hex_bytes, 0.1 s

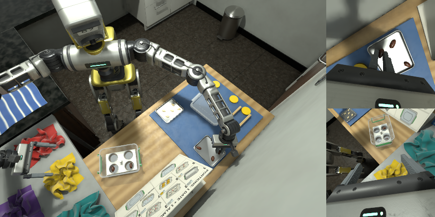R -483 761 144, 70 71 11, 16 0 -99, 110. L 284 912 217, 0 97 -24, -100 0 1, 14. Base. Camera 960, -1 89 45, 100 1 0

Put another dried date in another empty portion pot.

8008008008008008000007FD88675D7FD7E47F1E52800800800
